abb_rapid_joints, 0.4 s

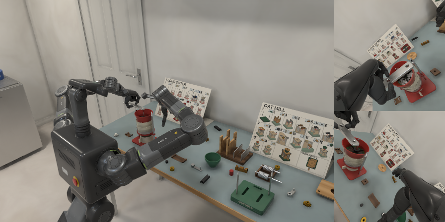R joints 115 30 -89 103 -97 73 -127, 489 -24 272, -2 1 -100, 91 42 -1, 96, tips 13 -27 114, 21 122 114, 4 122 115, -13 123 111, -29 119 91. L joints 116 62 -88 121 71 -82 61, 475 247 277, 14 2 -99, -99 -2 -14, 10, tips 18 -29 107, 18 -63 109, 6 -45 62, -10 -43 56, -22 -42 51. Torso joints 260. Base. Camera -407 -965 991, 61 64 -46, 70 -71 -6
T_ROB_R: MoveAbsJ [115.5,29.7,-89.3,102.7,-96.9,72.8,-127.4], vmax, fine, tool0;
T_ROB_R: g_MoveTo 96.0;
T_ROB_R: Set_thumb [13.1,-27.4,113.7];
T_ROB_R: Set_index [21.3,121.6,114.1];
T_ROB_R: Set_middle [4.2,122.1,114.8];
T_ROB_R: Set_ring [-12.6,122.7,111.5];
T_ROB_R: Set_little [-28.7,118.7,90.5];
T_ROB_L: MoveAbsJ [116.3,62.3,-88.0,121.5,70.6,-81.5,61.0], vmax, fine, tool0;
T_ROB_L: g_MoveTo 10.2;
T_ROB_L: Set_thumb [17.8,-28.7,106.7];
T_ROB_L: Set_index [17.5,-63.1,108.9];
T_ROB_L: Set_middle [6.1,-44.7,62.4];
T_ROB_L: Set_ring [-10.0,-43.3,55.7];
T_ROB_L: Set_little [-21.8,-42.1,50.6];
Set_torso [259.6];
Set_base [0.0,0.0,0.0];

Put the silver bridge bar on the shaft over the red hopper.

T_ROB_R: MoveAbsJ [115.5,29.8,-89.3,102.9,-96.9,72.8,-127.4], vmax, fine, tool0;
T_ROB_R: Set_thumb [15.0,-28.2,112.9];
T_ROB_R: Set_index [21.3,121.8,113.3];
T_ROB_R: Set_ring [-12.5,122.3,111.8];
T_ROB_R: Set_little [-28.9,118.6,90.6];
T_ROB_L: MoveAbsJ [113.9,56.4,-88.4,114.3,68.1,-79.5,60.4], vmax, fine, tool0;
T_ROB_L: g_MoveTo 0.0;
T_ROB_L: Set_thumb [15.8,-33.7,104.7];
T_ROB_L: Set_index [20.4,-49.3,100.2];
T_ROB_L: Set_middle [6.1,-44.0,63.0];
T_ROB_L: Set_ring [-10.3,-42.7,55.9];
T_ROB_L: Set_little [-21.4,-42.1,50.5];
Set_base [0.1,0.1,0.0];
